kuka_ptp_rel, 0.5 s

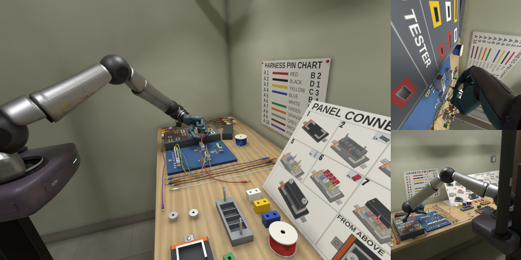R joints -36 71 16 58 -81 81 60, 610 261 70, 0 -82 -57, 100 0 0, 0, tips 17 39 106, 19 55 106, 6 45 63, -10 43 56, -23 42 51. Torso joints 663. Base. Camera 482 -495 405, 13 93 -35, 98 -18 -12

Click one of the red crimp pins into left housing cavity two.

GRIP(0.1)
